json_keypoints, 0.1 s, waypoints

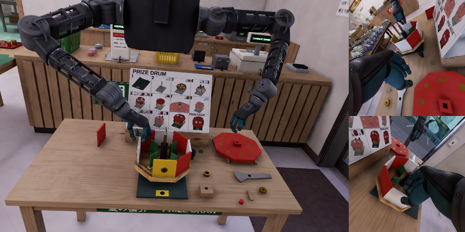R 389 -59 963, 1 4 -100, -1 100 4, 21, tips 15 29 124, 24 65 125, 6 65 125, -10 40 66. L 282 388 972, 0 0 -100, -48 88 0, 16, tips 15 -31 124, 24 -62 125, 6 -62 125, -10 -40 66. Base. Camera 1208 -11 1516, -88 9 -47, 5 99 10
{"right": {"points": [387.9, -63.6, 1082.7, 389.5, -79.8, 962.0, 389.1, -38.5, 963.5], "thumb": [15.4, 28.9, 124.4], "index": [23.6, 65.1, 125.4], "middle": [6.2, 65.3, 125.2], "ring": [-10.0, 40.4, 65.7]}, "left": {"points": [281.8, 388.1, 1092.3, 273.2, 404.0, 972.3, 290.4, 372.6, 972.3], "thumb": [15.3, -31.3, 124.5], "index": [23.9, -62.3, 125.3], "middle": [6.3, -62.1, 125.1], "ring": [-9.8, -40.4, 66.2]}, "base": [0.0, 0.0, 0.000]}

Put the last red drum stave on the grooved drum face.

{"right": {"points": [358.4, -101.4, 1102.7, 367.5, -115.4, 982.1, 347.0, -79.7, 983.5], "thumb": [15.5, 29.5, 124.5], "index": [23.9, 65.1, 125.4], "middle": [6.2, 65.2, 125.2], "ring": [-10.1, 40.0, 64.8]}, "left": {"points": [281.8, 387.1, 1092.3, 273.3, 403.3, 972.3, 290.4, 371.9, 972.2], "thumb": [15.4, -31.4, 124.5], "index": [24.0, -63.2, 125.9], "middle": [6.3, -61.8, 125.1], "ring": [-9.8, -40.4, 66.3]}}
